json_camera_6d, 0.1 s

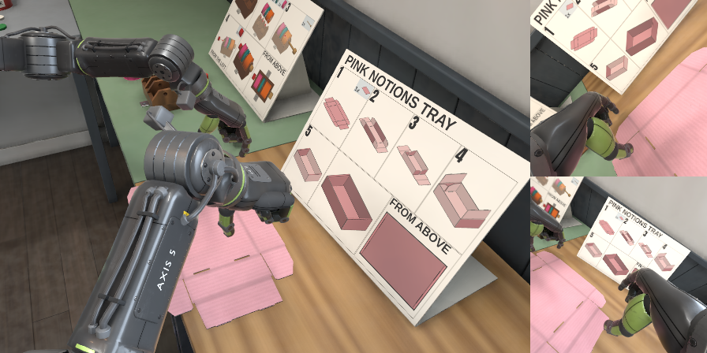R -18 57 689, -6 63 77, 81 -42 41, 42, tips 15 7 124, 15 86 125, 6 44 74, -10 40 66, -22 39 60. L -84 -50 972, -12 78 62, -97 3 -23, 42, tips 15 -8 124, 15 -86 125, 6 -44 74, -10 -40 66, -22 -39 60. Base. Camera 1446, 0 -77 -64
{"right": {"position": [-0.018, 0.057, 0.689], "rotation": [-0.582, -0.651, 0.488, 0.811, -0.418, 0.409], "gripper": 0.042, "thumb": [0.015, 0.007, 0.124], "index": [0.015, 0.086, 0.125], "middle": [0.006, 0.044, 0.074], "ring": [-0.010, 0.040, 0.066], "little": [-0.022, 0.039, 0.060]}, "left": {"position": [-0.084, -0.050, 0.972], "rotation": [0.202, 0.627, -0.753, -0.972, 0.031, -0.234], "gripper": 0.042, "thumb": [0.015, -0.008, 0.124], "index": [0.015, -0.086, 0.125], "middle": [0.006, -0.044, 0.074], "ring": [-0.010, -0.040, 0.066], "little": [-0.022, -0.039, 0.060]}, "base": [0.000, 0.000, 0.000]}

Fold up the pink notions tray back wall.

{"right": {"position": [-0.006, 0.065, 0.748], "rotation": [-0.571, -0.607, 0.553, 0.816, -0.347, 0.462], "gripper": 0.043, "thumb": [0.015, 0.007, 0.124], "index": [0.015, 0.086, 0.125], "middle": [0.006, 0.044, 0.074], "ring": [-0.010, 0.040, 0.067], "little": [-0.021, 0.039, 0.060]}, "left": {"position": [-0.084, -0.050, 0.972], "rotation": [0.202, 0.627, -0.753, -0.972, 0.031, -0.235], "gripper": 0.042, "thumb": [0.015, -0.008, 0.124], "index": [0.015, -0.086, 0.125], "middle": [0.006, -0.044, 0.074], "ring": [-0.010, -0.040, 0.067], "little": [-0.022, -0.039, 0.060]}, "base": [0.000, 0.000, 0.000]}
